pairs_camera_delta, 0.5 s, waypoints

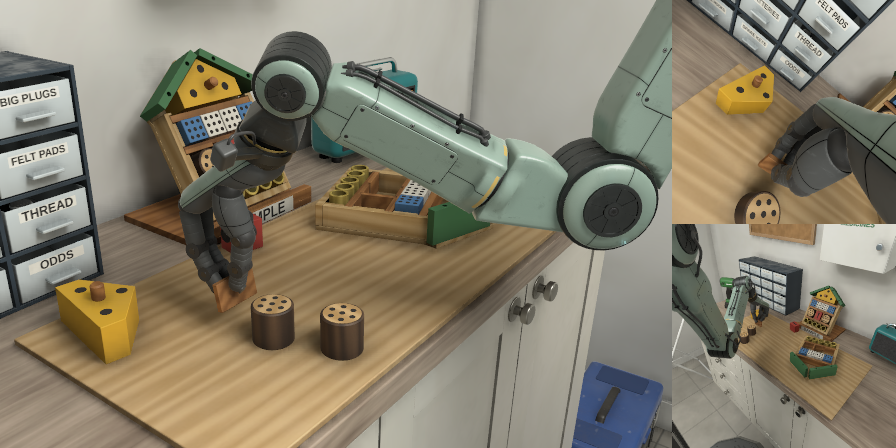R -126 62 835, 11 94 31, -79 -11 61, 3, tips 20 45 148, 30 67 150, 8 67 150, -13 48 77. Base. Camera 469, 0 -92 -40

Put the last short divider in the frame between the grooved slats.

position x=+50 y=-78 z=+53 rotation rx=+1.7 ry=+12.3 rz=+4.9 grip=-3 thumb thumb_x=+2 thumb_y=+16 thumb_z=-5 index index_x=-2 index_y=-10 index_z=-4 middle middle_x=-1 middle_y=-8 middle_z=-4 ring ring_x=+0 ring_y=+1 ring_z=-6 | base forward=+0 left=+0 turn_left=+0.0
